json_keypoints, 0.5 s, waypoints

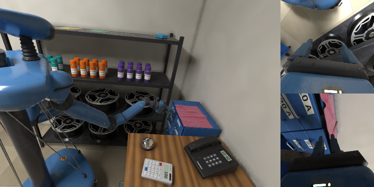R 764 -519 899, 60 -75 -27, 17 -22 96, 24. L 302 212 609, 14 0 -99, 0 100 0, 94. Camera -105 -918 1513, 67 58 -47, 69 -72 9
{"right": {"points": [692.1, -428.2, 931.7, 760.3, -513.9, 877.9, 767.6, -523.3, 919.8]}, "left": {"points": [285.8, 212.2, 728.0, 302.2, 269.1, 609.1, 302.3, 155.1, 609.2]}}

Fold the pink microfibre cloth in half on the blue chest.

{"right": {"points": [623.3, -535.6, 946.8, 666.8, -626.4, 878.0, 674.7, -642.3, 917.7]}, "left": {"points": [285.8, 212.3, 728.1, 302.2, 269.2, 609.2, 302.3, 155.2, 609.2]}}
